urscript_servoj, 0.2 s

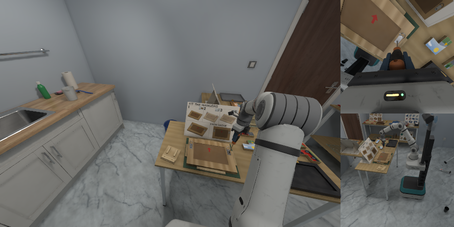R joints 16 31 91 -1 59 121, 608 -163 988, -1 -1 -100, 68 -73 0, 32. Torso joints 480. Base. Camera 11 166 1531, 82 15 -55, 18 -98 0
servoj([0.2852, 0.5424, 1.5816, -0.0102, 1.0251, 2.1124])
rq_move(180)
set_torso([0.480])
set_base([0.000, 0.000, 0.0000])

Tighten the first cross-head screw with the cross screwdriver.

servoj([0.2865, 0.5396, 1.5815, -0.0097, 1.0283, 2.1111])
rq_move(254)
set_base([0.000, 0.000, 0.0001])
